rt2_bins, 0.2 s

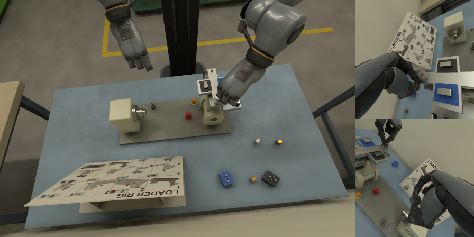R 498 -170 320, 0 0 -100, 97 26 0, 9, tips 17 28 107, 25 63 109, 6 45 64, -14 43 56. L 626 74 279, 2 1 -100, -60 80 0, 0, tips 17 -43 121, 24 -50 122, 6 -45 63, -14 -43 56. Base. Camera 881 -76 752, -40 -1 -92, 10 99 -5

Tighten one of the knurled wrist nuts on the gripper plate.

0 128 128 128 128 128 128 255 128 128 128 128 128 128 128 128 128 128 128 128 129 129 131 128 128 128 255 128 128 128 128 128 128 128 128 128 128 128 128 128 128 128
